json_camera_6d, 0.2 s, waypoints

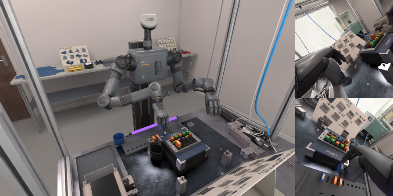R 93 159 889, 3 88 47, 25 45 -86, 12, tips 15 26 123, 25 64 124, 6 44 65, -13 41 58. L 392 91 933, 0 100 0, 2 0 100, 55, tips 17 -11 124, 27 -82 125, 6 -83 125, -16 -84 121. Base. Camera 692, -3 -88 -47
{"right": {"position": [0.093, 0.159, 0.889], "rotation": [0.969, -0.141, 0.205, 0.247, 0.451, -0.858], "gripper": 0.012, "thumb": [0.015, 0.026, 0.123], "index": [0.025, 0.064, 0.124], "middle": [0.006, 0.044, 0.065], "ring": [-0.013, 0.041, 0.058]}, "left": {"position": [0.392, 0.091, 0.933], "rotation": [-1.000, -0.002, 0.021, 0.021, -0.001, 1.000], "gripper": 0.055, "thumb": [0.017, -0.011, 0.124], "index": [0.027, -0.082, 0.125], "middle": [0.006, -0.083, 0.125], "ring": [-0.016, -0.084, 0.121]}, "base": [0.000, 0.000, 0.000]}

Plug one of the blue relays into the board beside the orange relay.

{"right": {"position": [0.111, 0.148, 0.848], "rotation": [0.969, -0.139, 0.206, 0.247, 0.452, -0.857], "gripper": 0.000, "thumb": [0.020, 0.046, 0.118], "index": [0.023, 0.046, 0.117], "middle": [0.006, 0.044, 0.063], "ring": [-0.013, 0.042, 0.056]}, "left": {"position": [0.392, 0.091, 0.934], "rotation": [-1.000, -0.003, 0.021, 0.021, -0.001, 1.000], "gripper": 0.055, "thumb": [0.017, -0.011, 0.124], "index": [0.027, -0.083, 0.125], "middle": [0.006, -0.083, 0.125], "ring": [-0.016, -0.084, 0.121]}, "base": [0.000, 0.000, 0.000]}
